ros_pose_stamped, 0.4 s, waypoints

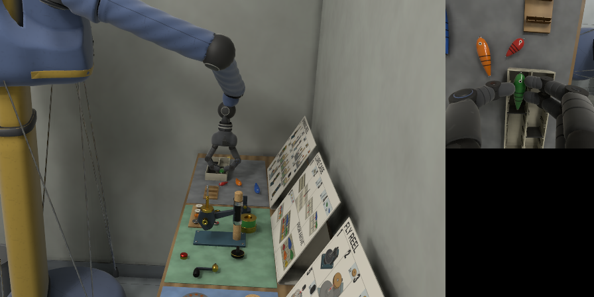R 692 -78 36, -8 -11 -99, -95 31 4, 15, tips 0 -20 158, 15 17 161, -15 17 161. Camera 170 -2038 811, 24 92 -32, 97 -25 3
pose: {position: {x: 0.6924, y: -0.0778, z: 0.0361}, orientation: {x: 0.587, y: -0.807, z: 0.020, w: 0.064}}
gripper: {position: 0.0146}
thumb: {thumb_x: 0.0000, thumb_y: -0.0197, thumb_z: 0.1584}
index: {index_x: 0.0152, index_y: 0.0173, index_z: 0.1611}
middle: {middle_x: -0.0152, middle_y: 0.0175, middle_z: 0.1608}

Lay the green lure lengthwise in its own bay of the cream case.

pose: {position: {x: 0.6924, y: -0.0778, z: 0.0362}, orientation: {x: 0.586, y: -0.807, z: 0.020, w: 0.065}}
gripper: {position: 0.0244}
thumb: {thumb_x: 0.0000, thumb_y: -0.0267, thumb_z: 0.1582}
index: {index_x: 0.0152, index_y: 0.0247, index_z: 0.1610}
middle: {middle_x: -0.0152, middle_y: 0.0244, middle_z: 0.1607}
